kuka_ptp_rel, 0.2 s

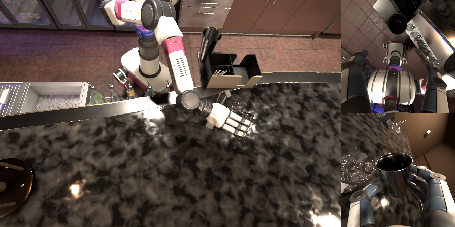R joints 124 -1 -30 63 116 -52 -73, 836 -284 139, 86 43 -29, 47 -42 78, 48, tips 0 -37 145, 23 30 146, 0 29 146, -23 29 146. L joints 149 2 84 57 142 115 -25, 389 -21 366, 0 0 -100, 0 -100 0, 126, tips 0 76 145, 23 -74 147, 0 -74 147, -23 -74 147. Torso joints 245. Camera 760 -663 744, -23 34 -91, 74 67 7

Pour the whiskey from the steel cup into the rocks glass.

R: GRIP(33.6)
